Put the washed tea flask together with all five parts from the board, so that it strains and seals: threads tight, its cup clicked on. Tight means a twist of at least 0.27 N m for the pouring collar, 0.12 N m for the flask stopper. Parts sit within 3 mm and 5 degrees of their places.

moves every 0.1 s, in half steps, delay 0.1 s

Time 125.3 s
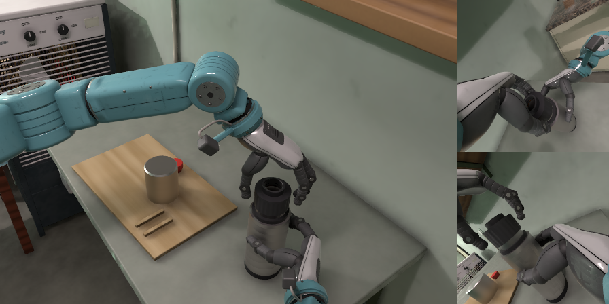C538 R526644374436518575576500565064t515508624i521588626m504588625e512645256 L526622375498600500400498499071t515496624i521411626m504410625e433592383

L502500501500438500500
L500500500500438500500
L502500501500438500500
L500500503500438500500
L502500501500438500500
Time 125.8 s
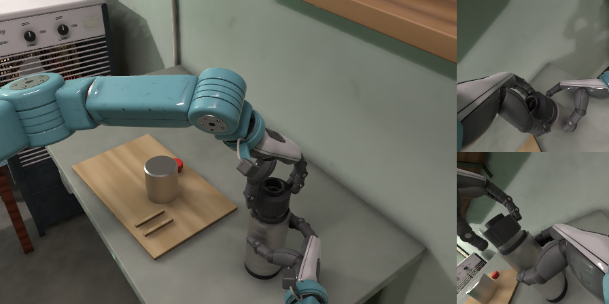C538 R526644374436518575576500565064t515508624i521588626m504588625e512645256 L526622375498600499416498445071t515496624i521411626m504410625e436588381

L502500501502438501500
L502500501502438501500
L500500500502438501500e540486458
L499500502502440501500
L500500503503440500500
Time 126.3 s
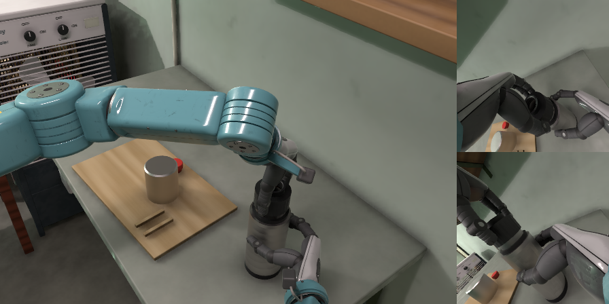C538 R526644374436518575576500565064t515508624i521588626m504588625e512645256 L527622376498600499454498411071t515496624i521411626m504410625e446585372

L500502500502438501500e542484441
L500500500502442501500e540474437
L499498502501456498500
L499498502501474498500e519484469
L500500500500488500500
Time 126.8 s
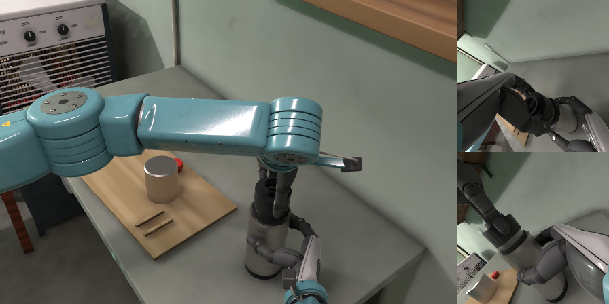C538 R526644374436518575576500565064t515509624i521588626m504588625e512645256 L526622377499600499510499401071t515496624i521411626m504410625e456581358

L500498500
L500500500
Lt500496500i500502500m500503500
Lt500494500i500504500m500505500
Lt500494500i500504500
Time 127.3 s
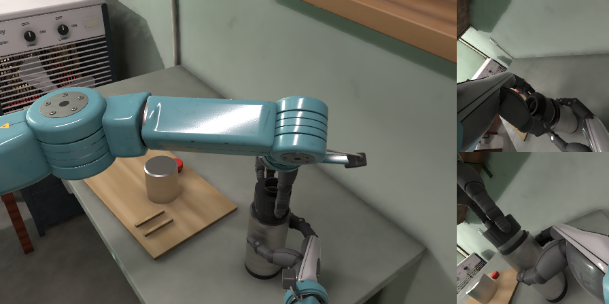C538 R526644374436518575576500565064t515509624i521588626m504588625e512645256 L526622377499600499516499401070t515496624i521411626m504411625e457580356

Lt500499500i500504500m500505500
Li500504500m500505500
Li500505500m500505500
Li500505500m500505500
Li500505500m500505500
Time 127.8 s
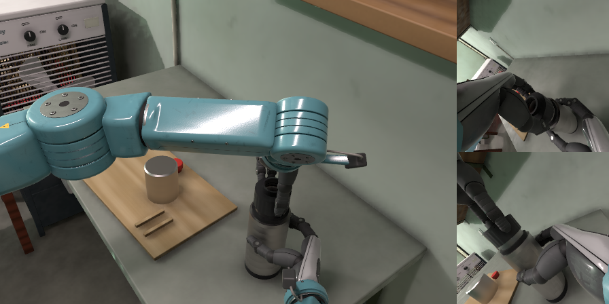C538 R526644374436518575576500565064t515509624i521588626m504588625e512645256 L526622377499600499515499401060t515493624i521417626m504418625e457580356

Li500505500m500505500
Li500505500m500499500
Lt500494500i500502500m500501500
Lt501483499i500508499m500504499
Lt501473497i500514497m500508498
Lt502471496i500517496m500509498
Lt502471496i499519496m501511498
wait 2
L500500500500506500500
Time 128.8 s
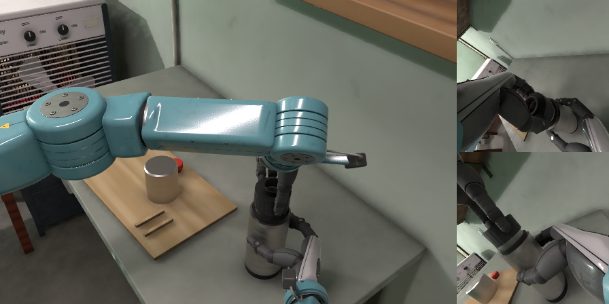C538 R526644374436518575576500565064t515509624i521588626m504588625e512645256 L526622377499600499516499401053t515491624i521423625m504423625e457580356

L500502500500514500500
L500504500500522500500
L500504500500524500500
L501504498500524500500
L501504498500524500500
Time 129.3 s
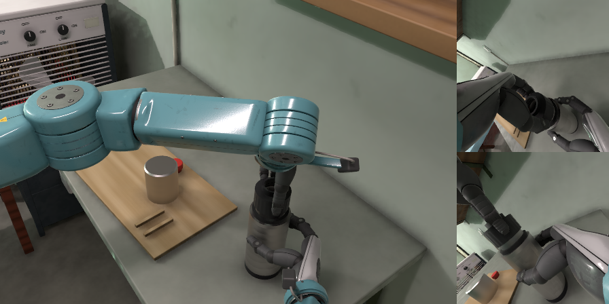C538 R526644374436518575576500565064t515509624i521588626m504588625e512645256 L526622377499600499502499400053t516491624i521423625m504423625e454580361

L500504500500524500500
L500504500500524500500
L501504498500524500500t500471496
L501504498500524500500
L500504500500524500500
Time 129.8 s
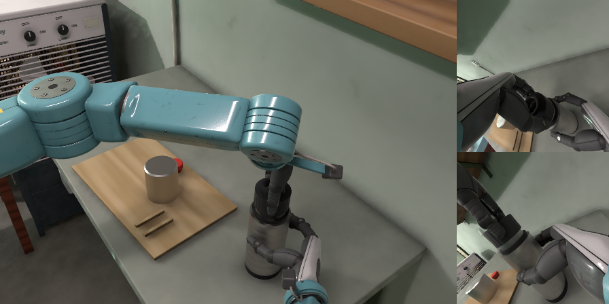C538 R526644374436518575576500565064t515509624i521588626m504588625e512645256 L527622377499600499482499402053t516491624i521423625m504423625e450580367

L498504499500524503500
L498504499500524503500
L500504500500524500500
L500504500500524500500
L500504500500524500500
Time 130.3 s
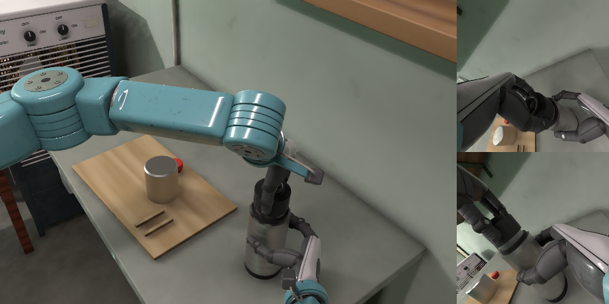C538 R526644374436518575576500565064t515509624i521588626m505588625e512645256 L527622376498600500460499409053t516491624i521423625m504423625e446581372

L498504499500524500500
L498504499500524500500
L500504500500524500500
L500504500500524500500
L500504500500524500500
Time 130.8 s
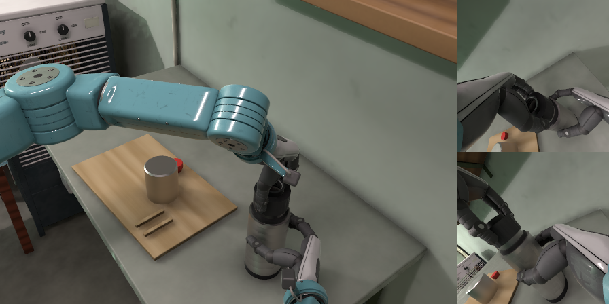C538 R526644374436518575576500565064t515508624i521588626m505588625e512645256 L527622376498600501441500419053t516491624i521423625m504423625e441582376

L498504499500524500500
L498504499500524500500
L500504500499524502500
L500504500499524502500
L498504499500524500500
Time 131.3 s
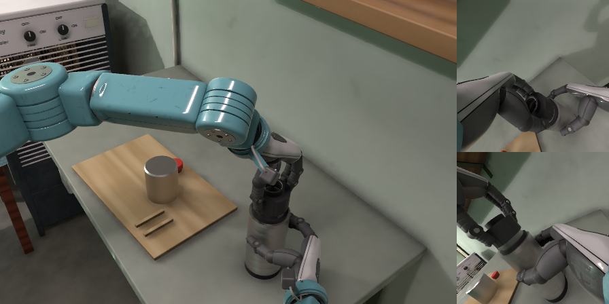C538 R526644374436518575576500565064t515508624i521588626m505588625e512645256 L527622376498600501425499434053t516491624i521423625m504423625e438583379

L498504499500524500500
L498504499500524500500
L500504500500524500500
L500504500500524500500t499471495
L497504500499524502500
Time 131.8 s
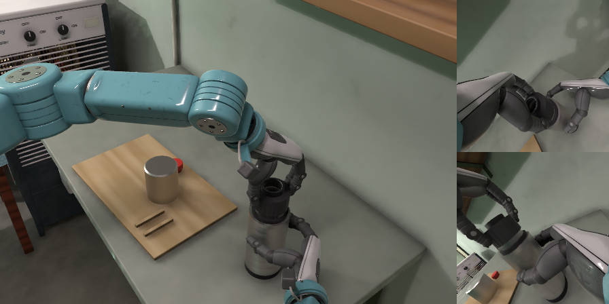C538 R526644374436518575576500565064t515508624i521588626m505588625e512645256 L527622375499600501412499452053t516491624i521423625m504423625e435585382

L497504500500522500500
L499504502500522500500
L500504500500524500500
L499504502499524502500
L499504502499524502500
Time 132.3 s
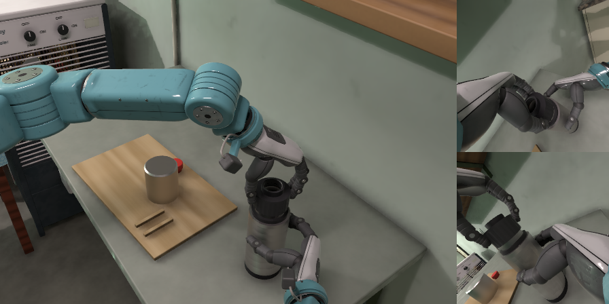C538 R526644374436518575576500565064t515508624i521588626m505588625e512645256 L526622375499600502404500472053t515491624i521423625m504422625e433586383

L499504502500524500500
L499504502500524500500
L497504500500524500500
L499504502499524502500
L499504502499524502500
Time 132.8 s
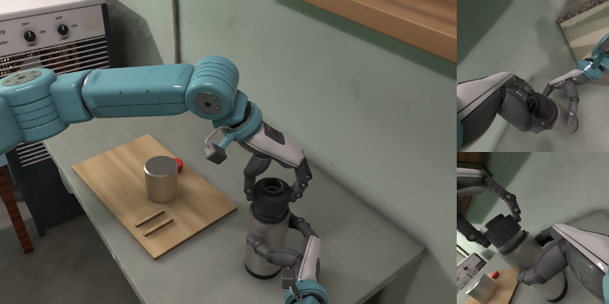C538 R526644374436518575576500565064t515508624i521588626m505588625e512645256 L526622375499600502400499492053t515491624i521423625m504422625e432588384

L499504502500524500500
L499504502500522500500
L499504502500522500500t502472495
L499506502500524500500
L499504502500524503500
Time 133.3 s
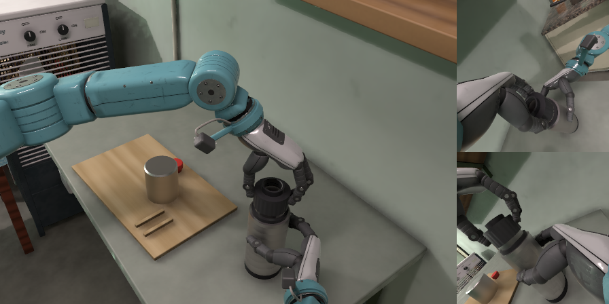C538 R526644374436518575576500565064t515508624i521588626m505588625e512645256 L526622375500600502401500515053t514491624i521423625m504422625e432589383

L499504502500524503500
L499504502500524500500
L499504502500524500500
L499504502499524502500
L499504502499524502500
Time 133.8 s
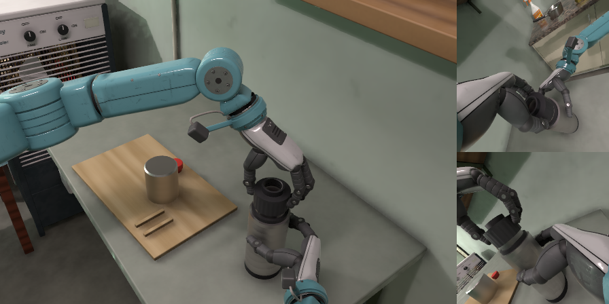C538 R526644374436518575576500565064t515509624i521588626m505588625e512645256 L526622375500600502407500536053t516491624i521423625m504422625e435590382

L499504502502524501500
L499504502502524501500
L499504502500524500500
L499504502500522500500
L499504502500522503500
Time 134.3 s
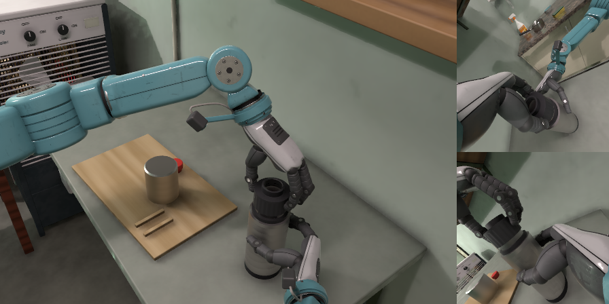C538 R526644374436518575576500565064t515509624i521588626m505588625e512645256 L526622375500600502416499554053t516490624i521423625m504422625e439590378

L499504502500518503500
L499504502500510500500
hold
hold
hold
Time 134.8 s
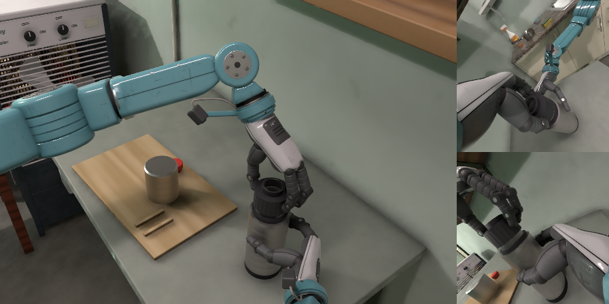C538 R526644374436518575576500565064t515509624i521588626m504588625e512645256 L525622375501600502425500566053t516490624i521423625m504422625e442589376

Lt500486499i500509499m500506499
Lt500501500i500501500m500501500
Li500499500m500499500
Lt500501500i500499500m500498500
Lt500501500i500498500m500498500
Lt500503500i500498500m500498500
Lt500507500i500490500m500490500
Lt500504500i500489499m501488499
